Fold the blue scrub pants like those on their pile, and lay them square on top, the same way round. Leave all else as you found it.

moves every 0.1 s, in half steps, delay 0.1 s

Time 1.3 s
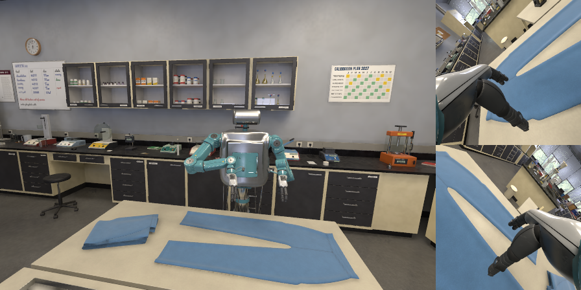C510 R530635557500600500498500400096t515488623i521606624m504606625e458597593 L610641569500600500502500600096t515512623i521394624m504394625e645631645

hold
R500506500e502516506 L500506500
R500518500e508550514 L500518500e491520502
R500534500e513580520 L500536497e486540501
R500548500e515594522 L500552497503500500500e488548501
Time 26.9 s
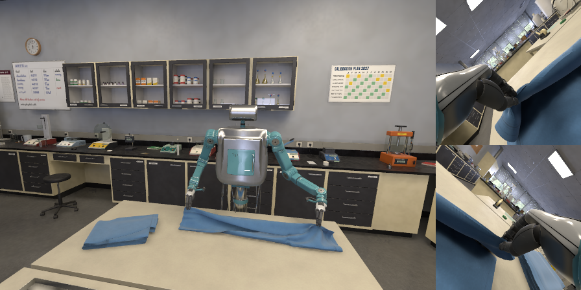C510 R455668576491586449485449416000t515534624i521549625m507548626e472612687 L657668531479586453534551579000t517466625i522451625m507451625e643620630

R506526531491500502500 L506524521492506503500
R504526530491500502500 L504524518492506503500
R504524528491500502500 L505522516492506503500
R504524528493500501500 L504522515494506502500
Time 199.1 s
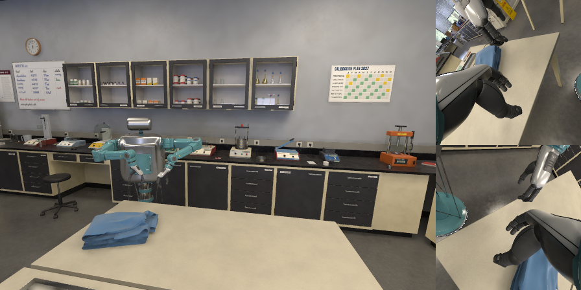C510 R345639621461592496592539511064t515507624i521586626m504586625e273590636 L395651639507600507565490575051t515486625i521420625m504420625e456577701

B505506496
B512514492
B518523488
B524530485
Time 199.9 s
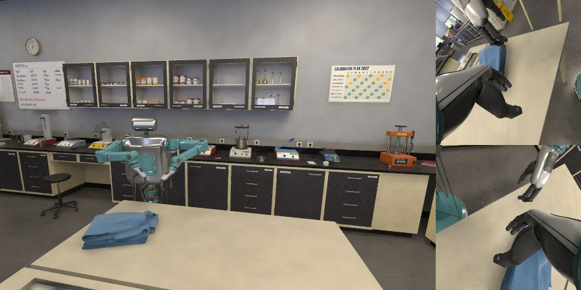C510 R357639607461592498592539504064t515507624i521586626m504586625e286590627 L407650621507600507570490570051t515486625i521420625m504420625e473577679

B543550473
B544551472
B543551472
B541549473
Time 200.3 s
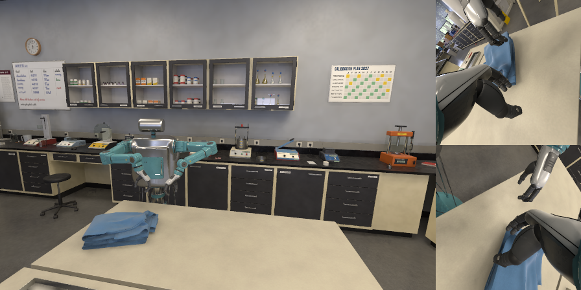C510 R372639585461592502592539496064t515507624i521586626m504586625e305590610 L424651595508600506577490563051t515486625i521420625m504420625e497577643

B539546474
B536542476
B532538479
B526532483
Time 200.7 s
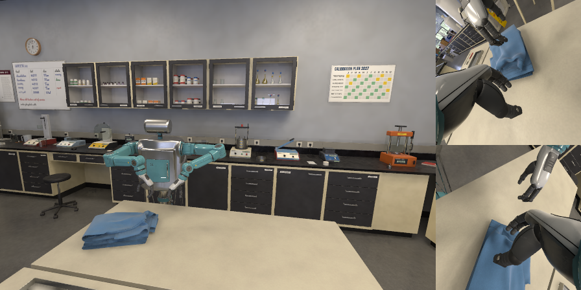C510 R382639567462592505591539488064t515507624i521586626m504586625e317590598 L434651573508600506581490557051t515486625i521420625m504420625e510577617

B521526486
B515519490
B509511494
hold
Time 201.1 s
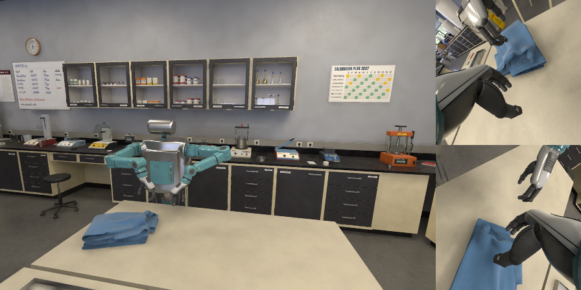C510 R387639558462592507591539485064t515507624i521586626m504586625e322590592 L440651562508600505583490554051t515486625i521420625m504420625e516577605

hold
hold
hold
hold
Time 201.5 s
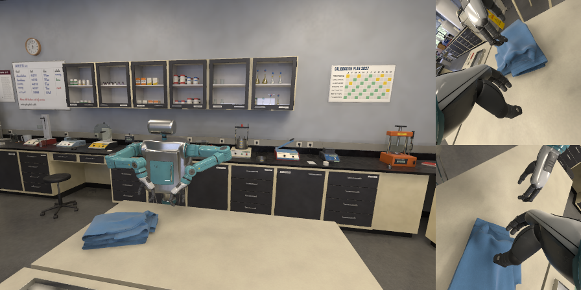C510 R387639558462592506591539485064t515507624i521586626m504586625e322590593 L439650562508600505584490554051t515486625i521420625m504420625e516577605

hold
hold
R504508502
R508516501500500503500
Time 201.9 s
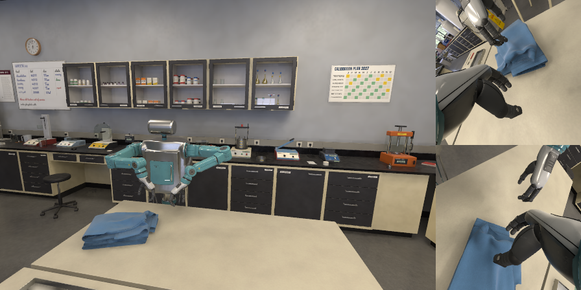C510 R387639558462592506591539485064t515507624i521586626m504586625e322590593 L440651562508600505584490554051t515486625i521420625m504420625e516577605

R512522503501500504500
R514524502502500506500
R515528503502500506500
R514530502499500506500
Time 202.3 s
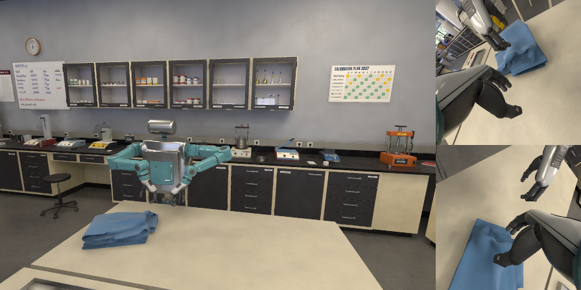C510 R389644558459591507590542485064t515507624i521586626m504586625e326592592 L440651562508600505584490554051t515486625i521420625m504420625e516577605

R512532503499500506500
R512532503501500507500
R512534503501500507500
R512534503501500507500
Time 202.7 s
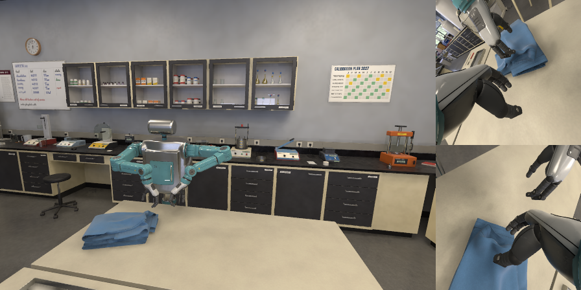C510 R392650559454589508587546485064t515507624i521586626m504586625e331594592 L440651562508600505584490554051t515486625i521420625m504420625e516577605

R510534503501500507500
R507534502
R504536502501500504500
R503534500501500507500
